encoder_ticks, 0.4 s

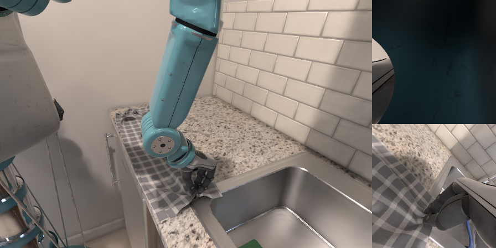R joints -15 103 -72 120 -30 -51 165, 136 -547 944, 0 0 -100, 71 -71 0, 0, tips 16 34 125, 22 48 125, 8 50 126. L joints -10 30 -48 133 -4 -57 19, 251 45 963, 14 -11 -98, -76 63 -18, 10, tips 15 -34 124, 21 -59 125, 4 -60 125. Torso joints 476. Camera -243 -619 1324, 85 25 -46, 30 -95 5
1877,3220,1228,3412,1707,1467,3923,0,16,34,125,22,48,125,8,50,126,1937,2388,1504,3557,2007,1400,2262,10,15,-34,124,21,-59,125,4,-60,125,476

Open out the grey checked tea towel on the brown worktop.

1877,3220,1227,3412,1706,1467,3923,0,19,67,111,18,28,115,5,40,120,1936,2388,1503,3557,2007,1400,2262,10,15,-34,124,21,-59,125,4,-60,125,476
